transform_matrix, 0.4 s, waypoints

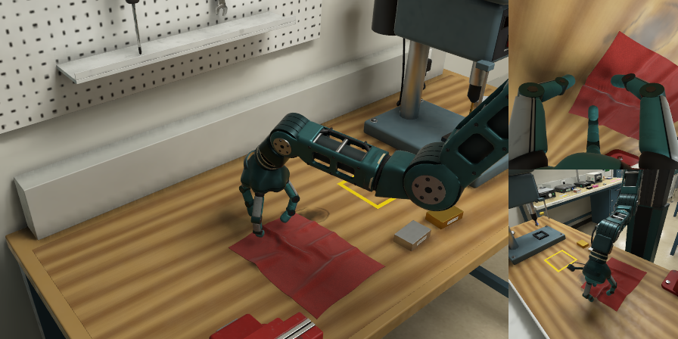R 553 153 34, 0 0 -100, -100 -8 0, 64, tips 0 -41 153, 35 20 152, -35 20 153. Camera -172 742 760, 66 -51 -54, -62 -79 -1
matrix: 0.077 -0.997 -0.004 0.553 -0.997 -0.077 -0.002 0.153 0.002 0.004 -1.000 0.034; gripper: 0.064; thumb: 0.000 -0.041 0.153; index: 0.035 0.020 0.152; middle: -0.035 0.020 0.153

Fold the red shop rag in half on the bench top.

matrix: 0.086 -0.996 -0.004 0.514 -0.996 -0.086 -0.002 0.147 0.002 0.004 -1.000 0.035; thumb: 0.000 -0.041 0.152; index: 0.035 0.020 0.153
